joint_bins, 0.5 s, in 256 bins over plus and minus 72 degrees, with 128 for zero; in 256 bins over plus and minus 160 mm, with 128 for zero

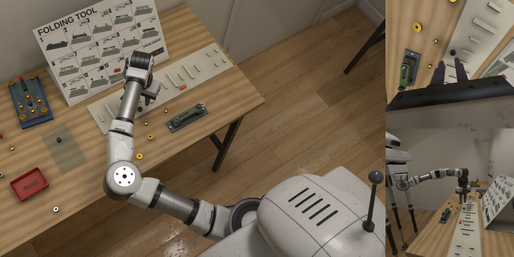R joints -46 102 90 88 77 91 9, 799 13 926, -1 0 -100, 78 63 -1, 24. Torso joints 582. Base. Camera 193 325 2143, 32 -30 -90, -52 -85 10

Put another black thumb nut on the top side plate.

128 123 131 127 133 125 119 56 129 128 128 128
